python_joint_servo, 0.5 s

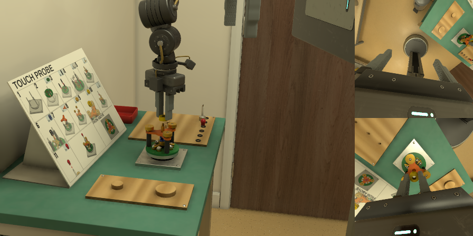R joints 80 47 -108 113 -70 -15 117, 423 -314 129, -1 0 -100, -61 79 1, 23. L joints 128 22 -97 132 -70 31 -156, 365 127 452, 0 0 -100, 0 -100 0, 110. Torso joints 929. Camera 638 967 592, -18 -92 -34, -98 18 3
right.servo_j([1.399, 0.817, -1.880, 1.979, -1.214, -0.269, 2.042])
right.gripper.move(0.023)
left.servo_j([2.236, 0.378, -1.685, 2.312, -1.229, 0.541, -2.718])
left.gripper.move(0.110)
torso.move(0.929)

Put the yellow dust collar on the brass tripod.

right.servo_j([1.363, 0.809, -1.884, 1.943, -1.185, -0.291, 2.010])
right.gripper.move(0.020)
left.servo_j([2.236, 0.379, -1.685, 2.313, -1.229, 0.541, -2.718])
